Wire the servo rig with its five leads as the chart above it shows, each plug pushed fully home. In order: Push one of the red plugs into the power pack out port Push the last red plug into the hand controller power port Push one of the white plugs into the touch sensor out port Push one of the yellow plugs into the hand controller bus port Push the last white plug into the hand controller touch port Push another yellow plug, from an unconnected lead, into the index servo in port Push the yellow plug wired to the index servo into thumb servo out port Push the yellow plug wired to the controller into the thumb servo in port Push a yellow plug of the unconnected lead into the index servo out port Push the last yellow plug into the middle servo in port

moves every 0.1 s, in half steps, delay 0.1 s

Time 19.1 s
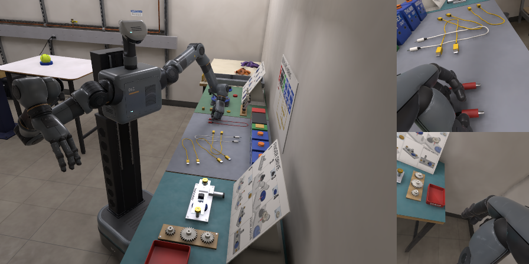C528 R401619425500600500578500438096t517487622i529606623m506607625r482607621e337633486 L531695671462592501479491597009t517472607i526436609m506457575r487460567e498582673

L498516501
L500512500
L500506500
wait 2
Lt500497500i500503500
Lt500496500i500505500
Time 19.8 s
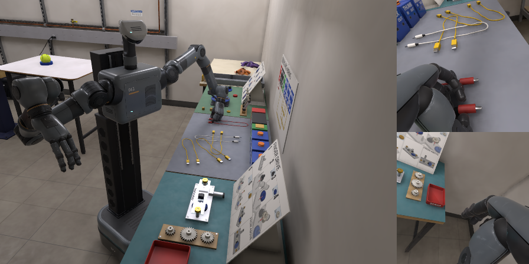C528 R401619425500600500578500438096t517487622i529606623m506607625r482607621e337633486 L530698671462593500479491597009t517472607i525436609m506457575r487460567e499584673

hold
Lt500497500i500504500
Li500504500
Li500504501
L502498499t500499499i500503498m500500499
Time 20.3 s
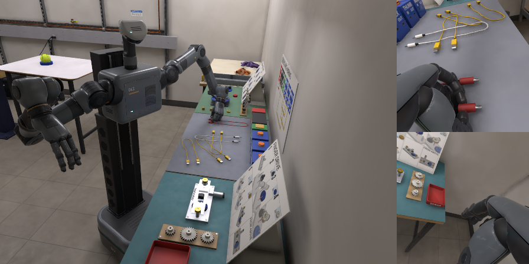C528 R401619425500600500578500438096t517487622i529606623m506607625r482607621e337633486 L530698671462593500479491597002t518468607i525442609m506457575r487460567e499584673

L502486499t501492496i500508495m500500497r500500497
L506472501500502500500t502487493i499511491
L514460502500508500500t501491496i499507496m500500497r500500497
L523456500500516500500t501493498i499505498m500500497r500500497
L527464499500532500500m500500497r500500497
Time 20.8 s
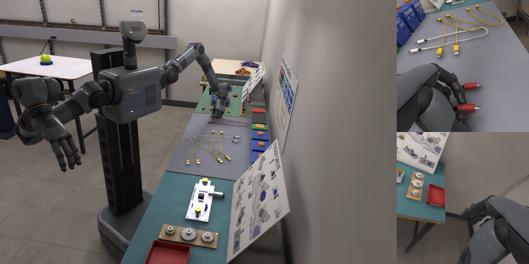C528 R401619425500600500578500438096t517487622i529606623m506607625r482607621e337633486 L532692671462593502483491598000t517467606i525444607m506456572r487460563e497581673

L529474498500546500500m500500497r500500497
L529482498498554501500t502492497i499507497m500500497r500500497
L527486499500556503500t502491496i499509496m500500497
L526490501501554502500t503489495i499510495m500500497r500499497
L524492499500554500500t503487494i499511493m500500497
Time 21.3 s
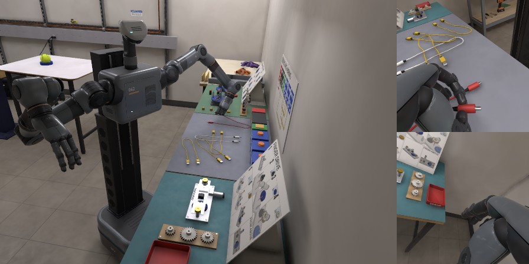C528 R401619425500600500578500438096t517487622i529606623m506607625r482607621e337633486 L540686672467593518528491596000t516466607i525445608m506456567r487460559e501585672

L524494499500554500500i499512493
L523494500500554500500i499511493m500499498r500499499
L522496499500554500500t504486493i499513492
L519496498501554502500t504485492m500499499r500498499
L520496500503554500500
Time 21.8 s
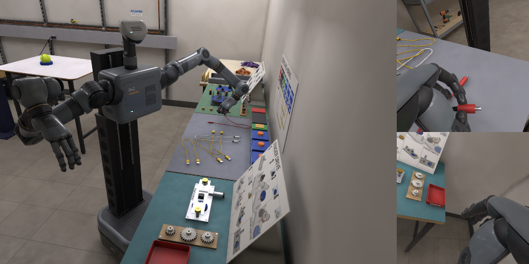C528 R401619425500600500578500438096t517487622i529606623m506607625r482607621e337633486 L547684672482593533575491566000t516466607i525445608m506455563r486458557e507590669

L520496500502554499500
L519498498500554500500
L518498501500554500500t505486493
L518500501500554500500
L518500501500554500500t505485492
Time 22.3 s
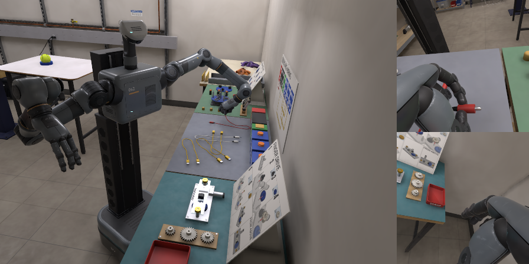C528 R401619425500600500578500438096t517487622i529606623m506607625r482607621e337633486 L552684673499593537596491525000t516466607i525445608m506455563r486457556e509591668

L518500501500554500500t504488494i499511493
L520498503502554499500t503492497i499507496
L520500503502554499500t503494497i499506497
L520502503500554500500
L521502502500554500500
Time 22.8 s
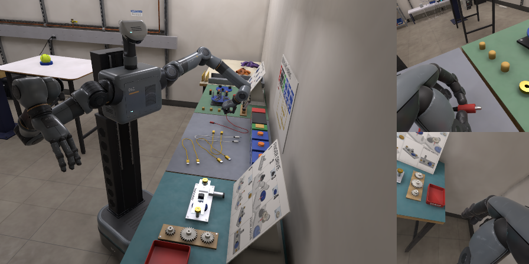C528 R401619425500600500578500438096t517487622i529606623m506607625r482607621e337633486 L558684673518593533596490474000t517466607i525445608m506455563r486457556e508589668

L521502502500554500500
L521502502500554500500
L522504503500552500500
L524504505502554499500
L524506505502554499500
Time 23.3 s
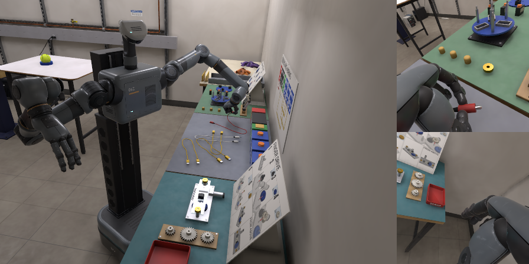C528 R401619425500600500578500438096t517487622i529606623m506607625r482607621e337633486 L565685674532593520571491430000t517467607i525445608m506455563r486457556e505585669

L526506505500554500500t503491496i500508496
L531506504500554500500t502492497i499506497
L532506503500550500500t502491496i499508496
L533510500500542500500t502489495i499509494
L536516498500528500500t503488494i499511493
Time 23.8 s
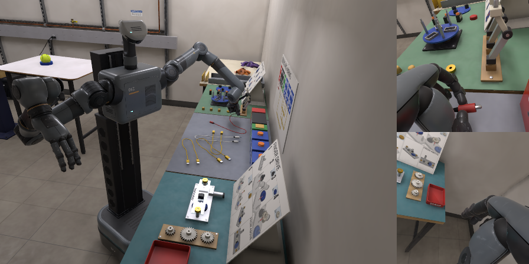C528 R401619425500600500578500438096t517487622i529606623m506607625r482607621e337633486 L574687674537593502529491405000t517467607i525445609m506455563r486457556e502582670

L538516497499514498500t503486493i499512492
L538512497499506498500t503489495i499510494
L532506496t503493497i500506497
L523502498
L514500499
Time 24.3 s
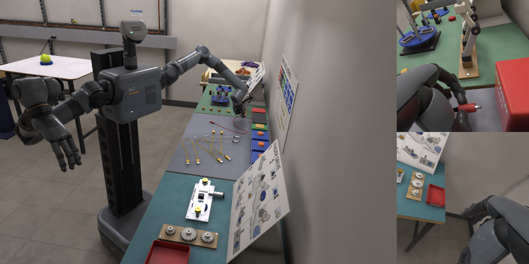C528 R401619425500600500578500438096t517487622i529606623m506607625r482607621e337633486 L584690673538593498518491402000t518466607i525444609m506455563r486457556e506587669

L507500500t502493497
L502500499
hold
hold
L508500497
L518502494
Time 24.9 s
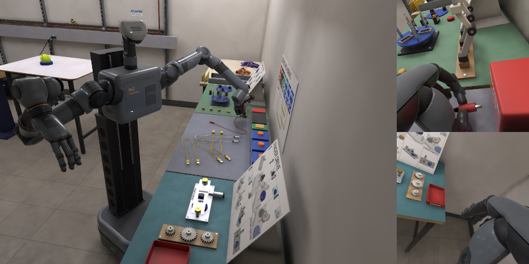C528 R401619425500600500578500438096t517487622i529606623m506607625r482607621e337633486 L584690673538593498519490402000t518467607i525444609m506455563r486457556e507588668

L518502494
L512500499
L507500500
L507498500
L507498500
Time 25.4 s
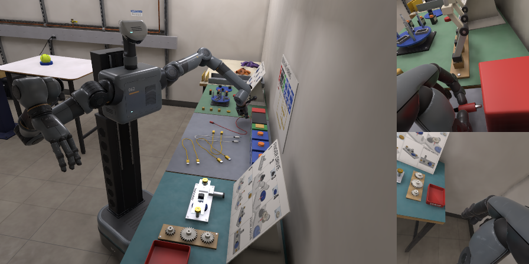C528 R401619425500600500578500438096t517487622i529606623m506607625r482607621e337633486 L588690672538593498519490402000t518467607i525444609m506455563r486457556e509590667

L506498501
L506496501
L507496500i499507496
Lt502491496i500509495
Lt502489495i499510494
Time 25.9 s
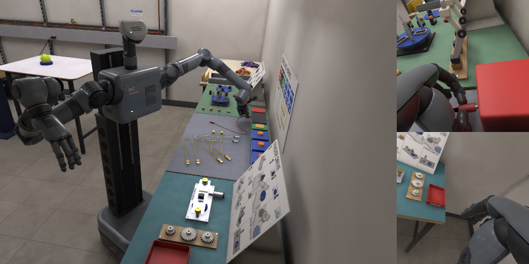C528 R401619425500600500578500438096t517487622i529606623m506607625r482607621e337633486 L589690672538593498519491402000t518467607i525444609m506455563r486457556e509590667

Lt502488494i499511493
Lt503486493i499513492
Lt504485492i499514490
L506500498500496500500
L512498496500494500500t504483492i499516490
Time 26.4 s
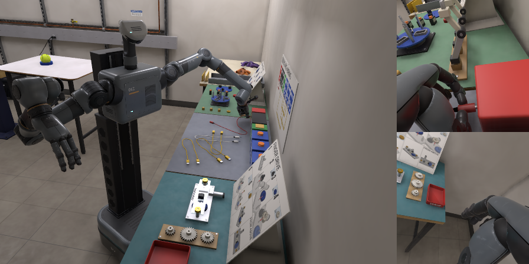C528 R401619425500600500578500438096t517487622i529606623m506607625r482607621e337633486 L590690672538593498519491402000t517466607i525444609m506455563r486457556e509590667

L515498494500492500500
L516500495500492500500
L518500494
L518500494500498497500
R502500499 L520500493
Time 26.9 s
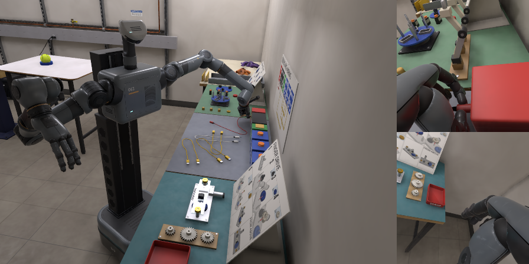C528 R401619425500600500578500438096t517487622i529606623m506607625r482607621e338633486 L591690672537593501525491404000t515464607i525444609m506455563r486457556e511593666

L517500492
hold
L514500492
hold
hold
L504500492t504492496i499509495
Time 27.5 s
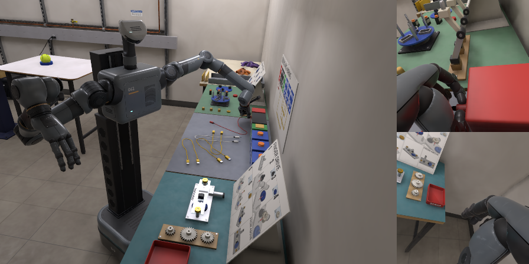C528 R401619425500600500578500438096t517487622i529606623m506607625r482607621e338633486 L592690672538593502526491404000t514464607i525444609m506455563r486457556e512594665

L494500495t500501500i500501500
L492500496i500499500
L490500497t499502500i500499500
L489498498t500502500i500499500
R500500500 L486494501t500503500i500499499
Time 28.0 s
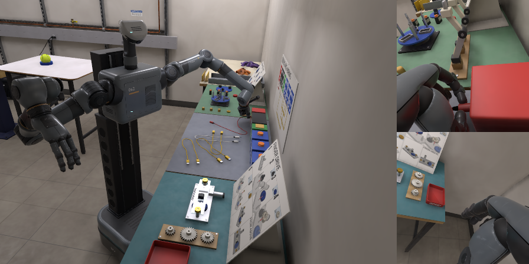C528 R401619425500600500578500438096t517487622i529606623m506607625r482607621e337633486 L591689672538592501525491404001t514466607i525441610m506455563r486457556e511592666

R503500500 L480482503t501505500i501494499m500501504r500502504
L475470504t502504500m500500506r500501505
L463466501500496500500i500496500m500500506r500501505
L451468495498488501500t502502501m500500506r500501506
L448474491498472501500i500501500m500500505
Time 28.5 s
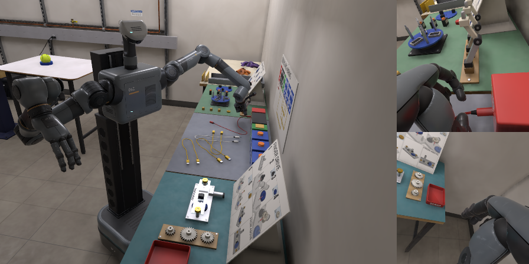C528 R401619425500600500578500438096t517487622i529606623m506607625r482607621e337633486 L583683672538592502527491404009t516470607i526435609m506456569r487458561e506586668

L453482488501454502500m500501505r500501504
R500500500 L460490483501446502500m500500503
L465494484500444500500
L468496487498444501500r500500501
L469496489498444501500
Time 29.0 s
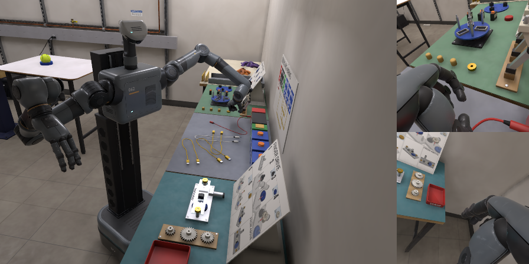C528 R401619425500600500578500438096t517487622i529606623m506607625r482607621e337633486 L571679669534592518566491425009t517472608i525436609m506456575r487460566e505585669

L469498486500444500500
L470498487501444502500
L473500488500444503500
L474500489500444500500
L473500488500444500500
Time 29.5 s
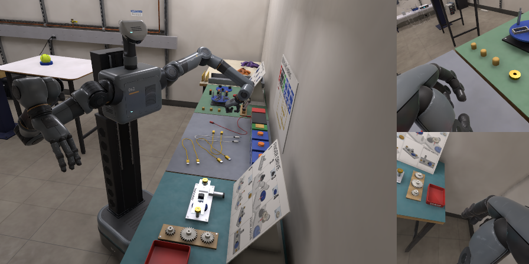C528 R401619425500600500578500438096t517487622i529606623m506607625r482607621e337633486 L562678666518593533596491474009t517472608i525436609m506456575r487460567e509589667

L474498489500444500500
L474500489500444500500
L474502489498446501500
L474504489498446501500
L474504489500444500500
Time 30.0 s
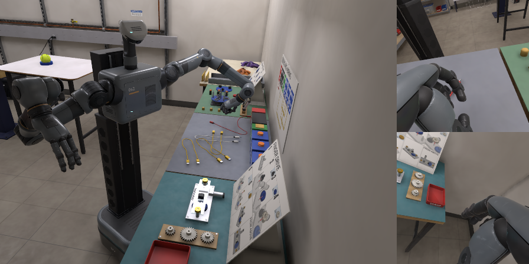C528 R401619425500600500578500438096t517487622i529606623m506607625r482607621e337633486 L555678663500593538597491521009t517472608i525436609m506456575r487460567e510591667

L474504489500444500500
L473504491500444500500
L472506489499444498500
L469508489499446498500
L469510489499446498500
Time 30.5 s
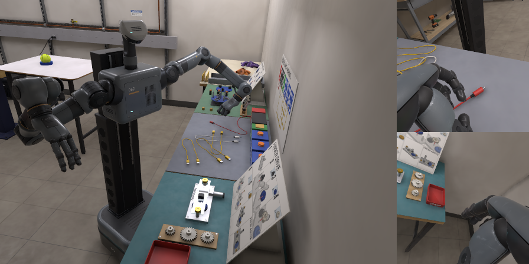C528 R401619425500600500578500438096t517487622i529606623m506607625r482607621e337633486 L547680659481592533573490568009t517472608i525436609m506456575r487460567e507588669

L468512487498444501500
L466518485498448501500
L466524488499456498500
L470532490499472498500
L477536492
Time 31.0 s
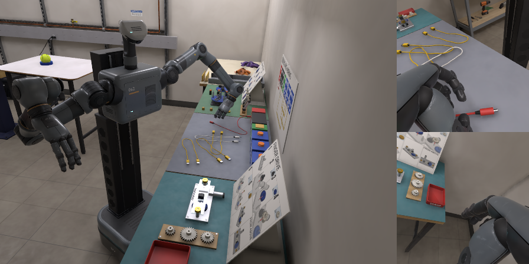C528 R401619425500600500578500438096t517487622i529606623m506607625r482607621e337633486 L537686655468592521534490594009t517472608i525436609m506456575r487460567e501582671

L486524495500498500500
hold
L500500500
hold
L498502501
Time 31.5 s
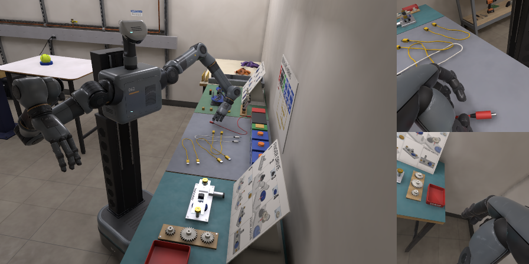C528 R401619425500600500578500438096t517487622i529606623m506607625r482607621e337633486 L535689655468592521533490594009t517472608i525436609m506456575r487460567e501583671

L492510506
L484520509500498500500
L481524512
L481526512500498500500
L487526510
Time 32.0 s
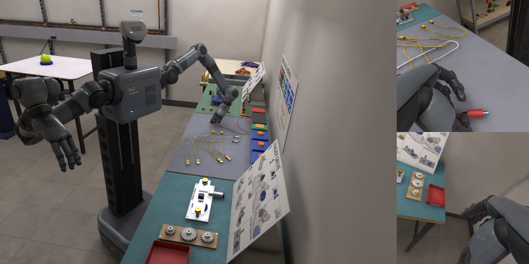C528 R401619425500600500578500438096t517487622i529606623m506607625r482607621e337633486 L532693657468592520532490594009t517472608i525436609m506456575r487460567e501583671

L492524506
L497520502
L498514501
L500508500
hold
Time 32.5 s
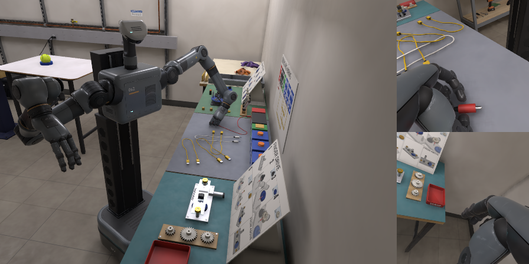C528 R401619425500600500578500438096t517487622i529606623m506607625r482607621e337633486 L530698658468592520531491595009t517472608i525436609m506456575r487460567e503586671

hold
hold
Lt500495500i500505500
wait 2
Li499504500
R500498500 Lt499502500i500502500
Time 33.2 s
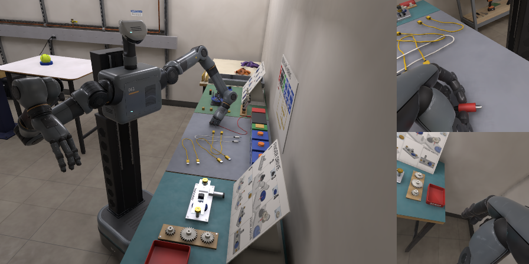C528 R401619425500600500578500438096t517487622i529606623m506607625r482607621e337633486 L530698658468593520531490595003t518468607i525441608m506456575r487460567e503586671

Lt500498499i500504498m500500499r500500499
L500496500t501491496i499509495m500500497r500500497
L501480502t502486493i499513492
L508464501500504500500t501488494i499510494m500500497r500500497
L515454496500512500500t501491497i499508497m500500497r500500497
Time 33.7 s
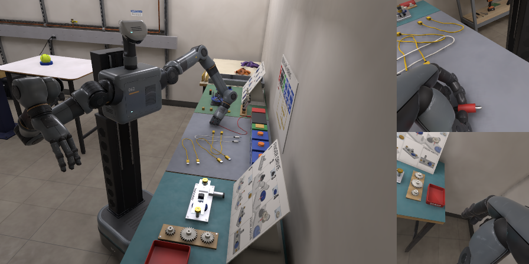C528 R401619425500600500578500438096t517487622i529606623m506607625r482607621e337633486 L531697658468592520531490595000t517467606i525444607m506456573r487459564e502585671

L524456495500524500500t502494498i500505498m500500497r500500497
L528466494500540500500m500500497r500500497
L529478495498552501500t503492497i499507497m500500497r500500497
L529482495498556501500t502493497m500500497
L528486497501556502500t502491496i499508496m500500497r500499497
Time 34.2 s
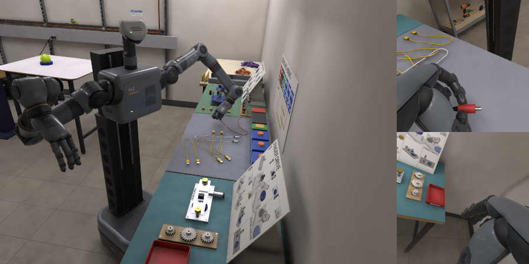C528 R401619425500600500578500438096t517487622i529606623m506607625r482607621e337633486 L538686657477593529561491578000t517467607i525444608m506456568r487459559e504585670

L528490497503556500500t503489495i499509494m500500497
L526494498502556499500t503487494i499511493
L525496496500556500500t504486493i499512492m500499498r500499499
L525496496501554502500t504485492i499513491
L525494496501554502500
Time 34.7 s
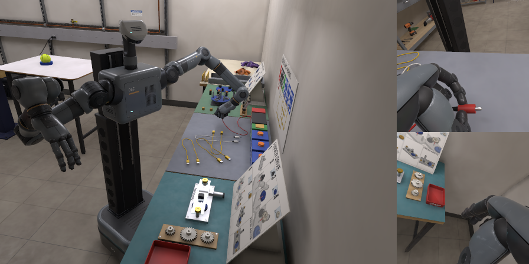C528 R401619425500600500578500438096t517487622i529606623m506607625r482607621e337633486 L545684657493593537591491541000t516466607i525445608m506456564r487458557e507589669

L522496496500556500500t504487494i499512493r500499500
L523498498500556500500t504485493i499513492
L522498499500556500500
L522500499502556499500t504489495i499510494
L524502499502554499500t503491496i499509495
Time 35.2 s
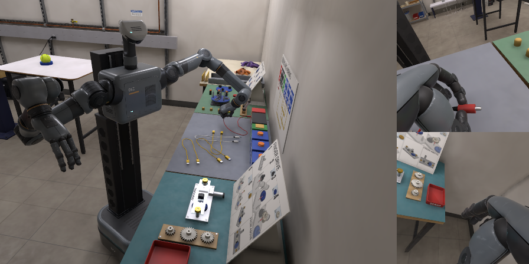C528 R401619425500600500578500438096t517487622i529606623m506607625r482607621e337633486 L552684656512593535599491490000t516466607i525445608m506455563r486457556e509591667

L524502499500554500500t503494497i499506497r500500499
L523502498500556500500
L524502499500556500500t503493497
L526504501500554500500t503493497
L527506502500554500500r500500501
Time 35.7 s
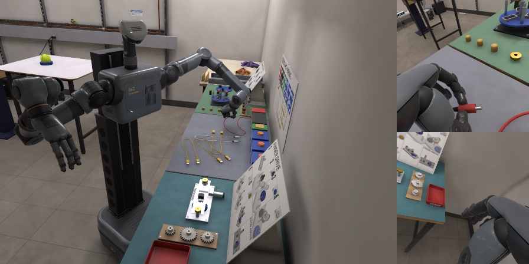C528 R401619425500600500578500438096t517487622i529606623m506607625r482607621e337633486 L559684656528593524580491441000t517467607i525445608m506455563r486457556e509589667

L528506501500556500500t503492496i500507496
L532506499500556500500
L533508497499554498500t502491495i499508495
L535510496499550498500t502489495i499510494
L536512498502540499500t502487494i499511493
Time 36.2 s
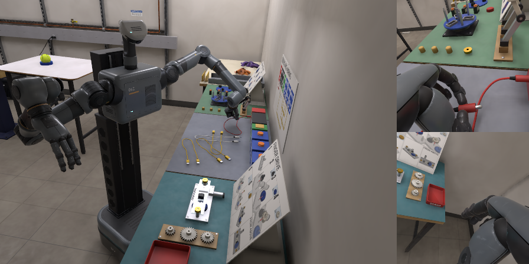C528 R401619425500600500578500438096t517487622i529606623m506607625r482607621e337633486 L568686655537593507540491409000t518467607i525445608m506455563r486457557e506586668

L538514497502526499500t503486493i499512492
L538514494499514498500t504485492i499514491
L536510495t504487493i499512492
L532504496t503488494i499511493e516516491
L522502496t503493497i500507496m500500499r500500499e513508490
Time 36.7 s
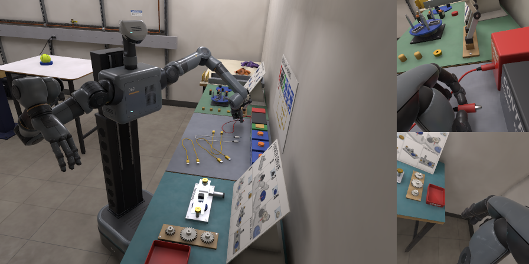C528 R401619425500600500578500438096t517487622i529606623m506607625r482607621e337633486 L578690654538593498518491402000t517466607i525445608m506455563r486457557e508589668

L513500498t503494498i500506497
hold
Lt502493497
hold
hold
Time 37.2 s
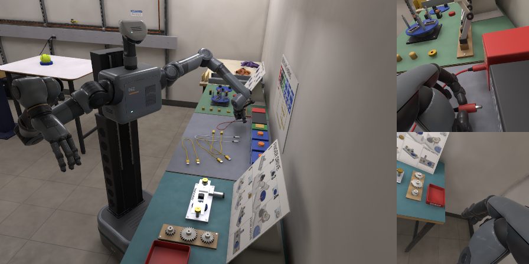C528 R401619425500600500578500438096t517487622i529606623m506607625r482607621e337633486 L581690653538593498518491402001t518467607i525444609m506455562r486457556e510590666

hold
L509498498
L516498498
L515500496
L512500499
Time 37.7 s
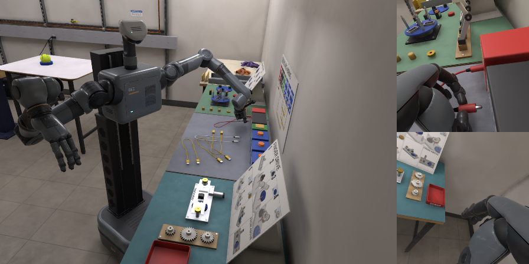C528 R401619425500600500578500438096t517487622i529606623m506607625r482607621e337633486 L583690653538593498518491402001t517467607i525444609m506455562r486457556e511591666

L507498500
L506498498
L506498498
L507498500
L506498501
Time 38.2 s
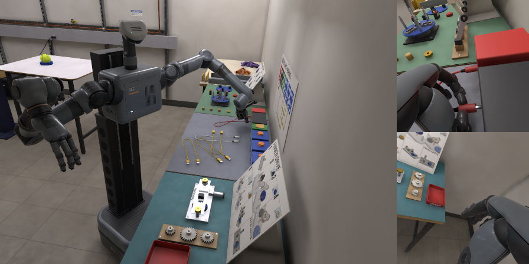C528 R401619425500600500578500438096t517487622i529606623m506607625r482607621e338633486 L586690653538593498519491402001t517467607i525444609m506455562r486457556e512592665

L507498500m500500501r500500501
Lt503491496i499508495
Lt504489495i499510494
Lt504488494i499511493
Lt505486493i499513492
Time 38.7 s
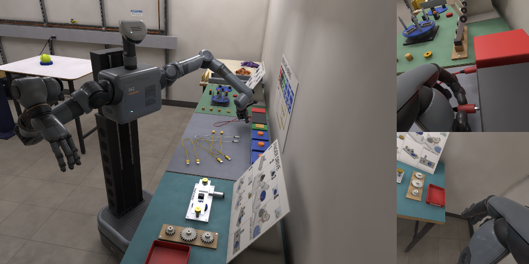C528 R401619425500600500578500438096t517487622i529606623m506607625r482607621e338633485 L586689653538593498519491402000t516466607i525445608m506455563r486457557e512592665

L504498499t505485492i499514491
L498498501
L491498502t505483491i499516490
L484500502t505485493i499514492
L481500502t504489496i499510495m500500499r500500499
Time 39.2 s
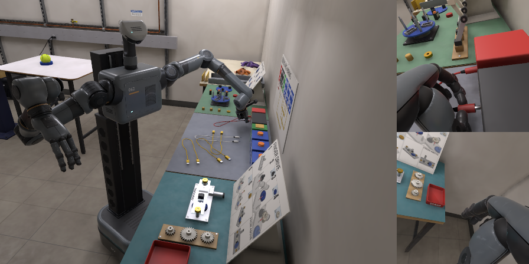C528 R401619425500600500578500438096t517487622i529606623m506607625r482607621e337633486 L585689653538592498518491402000t517466607i525445608m506455563r486457557e512592665

L488498501t504492497i500507496
hold
L500500500
Lm500500501
hold
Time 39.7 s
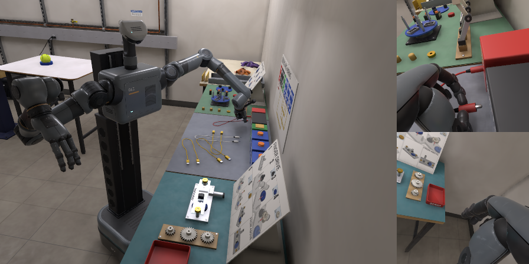C528 R401619425500600500578500438096t517487622i529606623m506607625r482607621e337633486 L583689653538592498518491402000t518467608i525445609m506455562r486457556e511591666

L502504499
L506510498
L509508498
L509502498
L507500500
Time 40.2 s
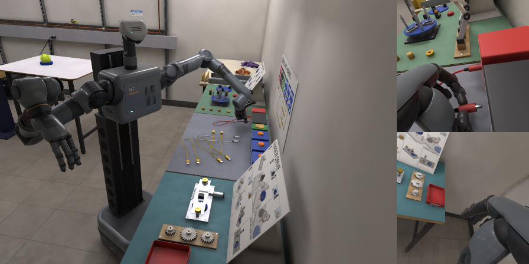C528 R401619425500600500578500438096t517487622i529606623m506607625r482607621e337633486 L584690653538593498519491402000t518467608i525445609m506455563r486457556e511592665

L507498500
L507498500
L507498500
L506498501t502491496i499509495r500500501
L504496499i499508495
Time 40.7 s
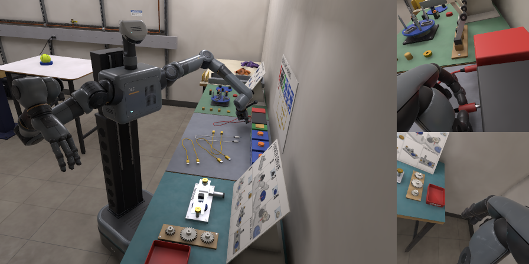C528 R401619425500600500578500438096t517487622i529606623m506607625r482607621e338633486 L586690653538593498519491402000t518467608i525445609m506455563r486457556e512593665

L504498499t502490495i499509494
Lt503488494i499511493
Lt503487493i499512492
Lt504485493i499514491
Lt504483491i499516489
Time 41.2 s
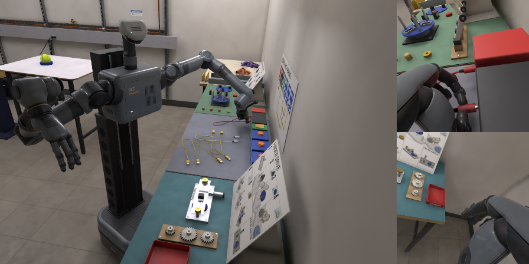C528 R401619425500600500578500438096t517487622i529606623m506607625r482607621e338633485 L586690653538593498519491402000t517466607i525445609m506455563r486457557e512593665

L506500498500496500500
L512500496500492500500
L516498495500492500500
L516498495500494500500
L518500494500496500500
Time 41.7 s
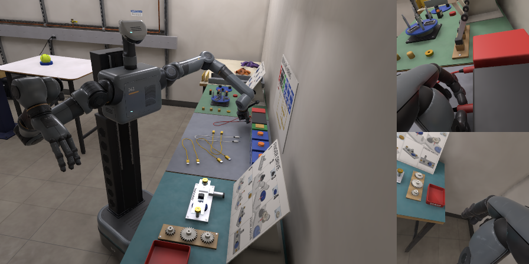C528 R401619425500600500578500438096t517487622i529606623m506607625r482607621e338633485 L587690653537593500524491403000t515465607i525445609m506455563r486457557e514594664

L518500491
L518500491499498498500
R502502499 L517500492
hold
hold
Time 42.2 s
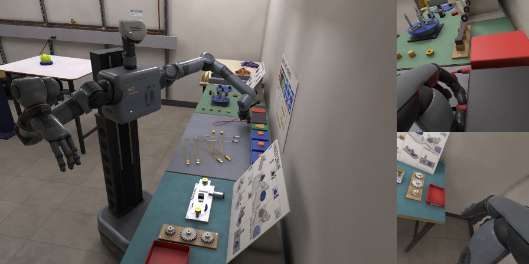C528 R400619425500600500578500438096t517487622i529606623m506607625r482607621e338633486 L589690653538593501526491404000t514464607i525444609m506455563r486457557e515596663

R504500499 Lt508485493
hold
L511500492500502500500t506489495i499513492
L505502494t502496498i499505497
L496502495t500501500i500501500
L492502496t500502500i500499500
R503500498 L490502497t499503500i500499500
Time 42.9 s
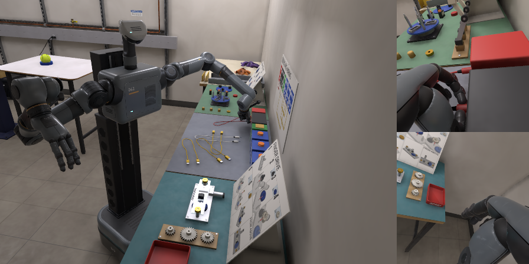C528 R400619425500600500578500438096t517487622i529606623m506607625r482607621e337633486 L588690652538592501525491404000t515465607i525443609m506455563r486457557e514595663

L489500498t499503500i500499500
L484496499t500506500i500494499m500501502r500501501
R503500500 L478482504t502504501i501494499m500501505r500501505
L474470505500498500500i501494499m500500506
L465462494t502501501i500498500m500500506r500501505
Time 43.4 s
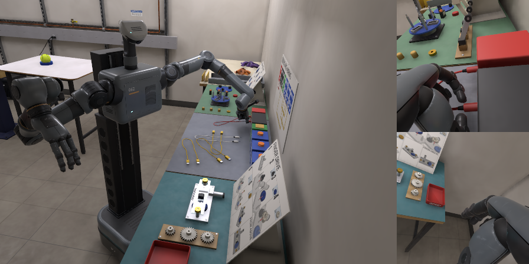C528 R401619425500600500578500438096t517487622i529606623m506607625r482607621e337633486 L584687652538593501525491404008t515471607i526436609m506456567r487458559e511591665

L456462475i500501500m500500506r500501505
L448470451500498500500t501500500m500501505r500501504
R499500498 L446480428500494500500r500501503
R497500500 L448488414501492502500t501500500r500501502
L451496409501492502500
